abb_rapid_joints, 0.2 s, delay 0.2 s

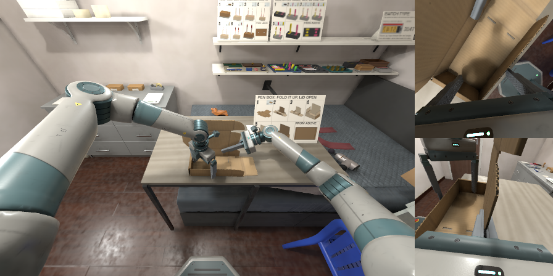R joints 46 34 -50 76 -69 66 -73, 664 -93 57, 0 88 -47, 100 0 0, 3. L joints 95 16 -117 102 -93 60 41, 559 18 37, 4 -5 -100, -72 -69 1, 128. Torso joints 753. Base. Head 0 43. Camera 138 -1 643, 73 0 -68, 0 -100 0
T_ROB_R: MoveAbsJ [46.5,34.0,-49.5,76.3,-69.0,66.0,-73.3], vmax, fine, tool0;
T_ROB_R: g_MoveTo 2.7;
T_ROB_L: MoveAbsJ [94.6,16.1,-117.3,102.4,-93.4,60.4,40.6], vmax, fine, tool0;
T_ROB_L: g_MoveTo 128.0;
Set_torso [752.9];
Set_base [0.0,0.0,0.0];
Set_head [0.1,42.9];

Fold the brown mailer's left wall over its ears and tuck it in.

T_ROB_R: MoveAbsJ [46.4,34.0,-49.4,75.8,-68.8,66.5,-73.9], vmax, fine, tool0;
T_ROB_R: g_MoveTo 0.4;
T_ROB_L: MoveAbsJ [93.1,25.3,-116.8,110.6,-102.0,47.3,28.7], vmax, fine, tool0;
Set_torso [748.6];
Set_base [0.0,-0.1,0.0];
